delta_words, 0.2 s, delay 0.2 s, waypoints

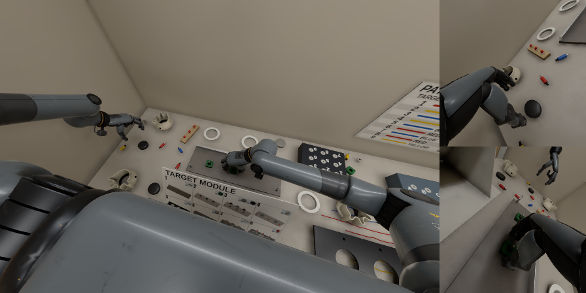R 65 656 292, 0 100 0, -96 0 28, 52, tips 17 12 124, 27 81 125, 6 81 125, -13 40 65. L -428 576 452, 0 100 -1, -58 -1 -81, 73, tips 17 -2 124, 28 -91 125, 6 -91 125, -13 -40 66. Base. Head 17 57. Camera 693, 0 84 54, 100 0 0

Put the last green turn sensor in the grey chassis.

R right 17 up 61 tipaway 0 close 1t500500500i500500500m500500500r500500501 L right 0 close 1t500499500i500500500m500500500r500499499 B500500500 E497499
